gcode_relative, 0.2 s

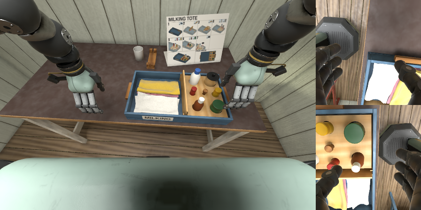R 380 -267 1032, -1 1 -100, -100 1 1, 89, tips 0 -54 145, 23 53 147, 0 53 147, -23 53 147. L 377 238 1004, 0 0 -100, 100 -1 0, 89, tips 0 54 145, 23 -53 146, 0 -53 147, -23 -53 146. Base. Head 0 58. Camera 122 0 1368, 53 0 -85, 0 -100 0

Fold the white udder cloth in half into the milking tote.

M2
